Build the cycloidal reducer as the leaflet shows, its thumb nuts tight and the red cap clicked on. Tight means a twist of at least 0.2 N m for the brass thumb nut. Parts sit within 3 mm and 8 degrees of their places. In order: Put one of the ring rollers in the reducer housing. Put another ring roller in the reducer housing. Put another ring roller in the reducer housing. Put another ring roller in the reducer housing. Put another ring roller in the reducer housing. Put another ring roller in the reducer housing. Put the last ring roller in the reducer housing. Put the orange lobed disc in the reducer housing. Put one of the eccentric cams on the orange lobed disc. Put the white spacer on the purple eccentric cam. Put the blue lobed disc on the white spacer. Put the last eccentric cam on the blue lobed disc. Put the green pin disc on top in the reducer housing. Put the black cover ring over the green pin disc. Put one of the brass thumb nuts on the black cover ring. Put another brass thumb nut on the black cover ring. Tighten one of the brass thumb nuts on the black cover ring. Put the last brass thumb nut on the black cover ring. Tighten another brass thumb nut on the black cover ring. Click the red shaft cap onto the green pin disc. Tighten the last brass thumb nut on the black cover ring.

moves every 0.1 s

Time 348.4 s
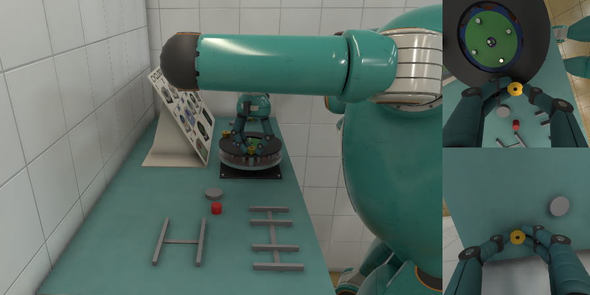C523 R527610577495600501401495510016t500483644i512516646m488517646e603541564 L517592459500600500578500437015t500517645i512484646m488485645e485526393

L499500501500559500500
L499500501500559500500
L499500501500559499500
L500500501500555499500e500496499
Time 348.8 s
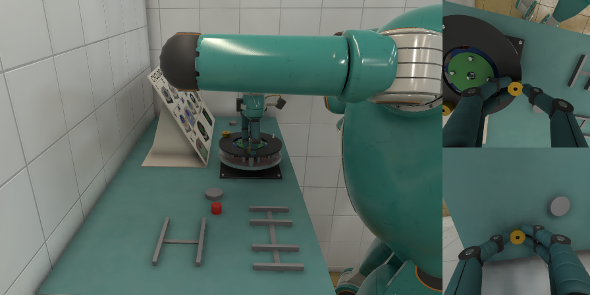C523 R527611577496600501401495510016t500483644i512516646m488517646e603541564 L517592459500600500500500400015t500517645i512484646m488485645e485526392

L500500501500534500500
Rt500512496m500487495 L500500501500512500500
L500500500500502500500
hold
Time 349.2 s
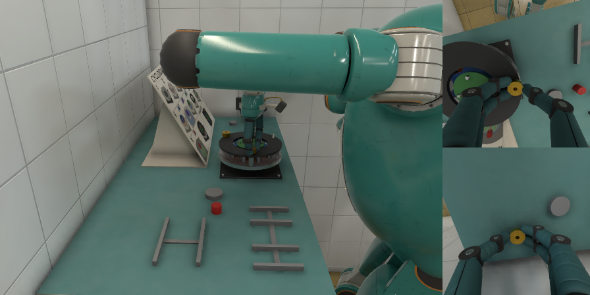C523 R527611577496600501401496510016t500483645i512515646m488517646e603541564 L517592459500600500469500405015t500517645i512484646m488485645e485525392

Lt500491497i500506498m500505499
Lt500497499i500502499m500502499
L500499501500496500500t500501500i500499500m500499500
L501499501500475500500t500502500i500498500m500498500
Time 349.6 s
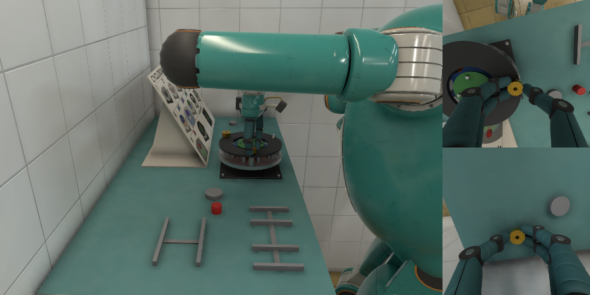C523 R527611577496600501401495510016t500482645i512515646m488516646e603541564 L517592459500600500472500404017t500518645i512484646m488484646e485525392

L501500501500453500500t500503500i500497500m500497500
L501501500500444500500
L501501500500442500500
L501500500500441500500
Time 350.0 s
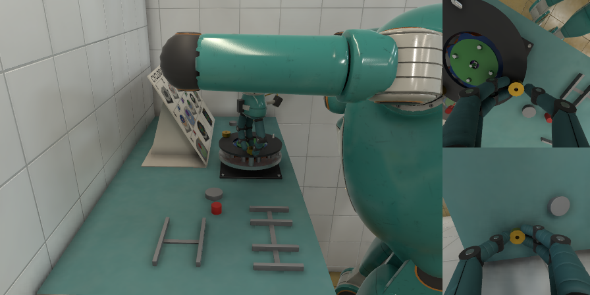C523 R527611577496600501401495510016t500482645i512515646m488516646e603541564 L517592459500600500548500412023t500521645i512481646m488482646e485526392

L501500500500441500500i500499500m500499500
L501500501500441500500i500498500m500498500e500499502
L501500502500441500500t500501500
L500500501500441500500
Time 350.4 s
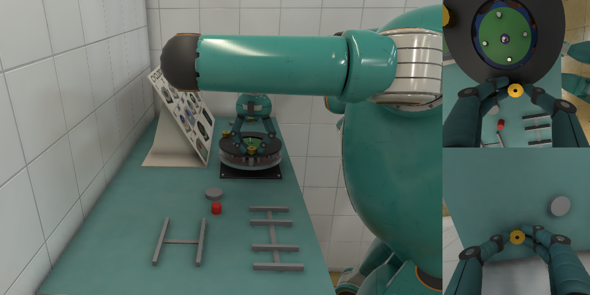C523 R527611577496600501401496510016t500482645i512515646m488516646e603541564 L518592460500600500598500482024t500521645i512480646m488480646e485527393

L499500500500441500500m500499500
L499500500500441500500
L499500501500441500500m500499501
L500500501500441500500e501499502
